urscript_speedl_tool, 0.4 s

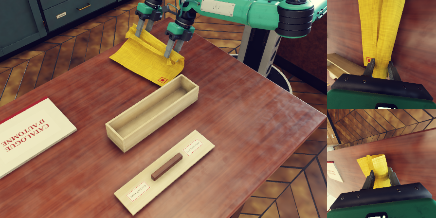R -77 853 1128, -33 89 -31, 65 45 61, 38. L 40 853 1003, -33 89 -30, 66 45 61, 38. Camera 922, 1 76 65, 100 -1 0

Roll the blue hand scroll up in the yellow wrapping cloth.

speedl(in_tool([0.000, 0.000, 0.002, 0.58, 0.00, 0.00]), a=5) # right
rq_move(184) # right
speedl(in_tool([0.000, 0.001, 0.003, 0.60, 0.01, -0.01]), a=5) # left
rq_move(184) # left
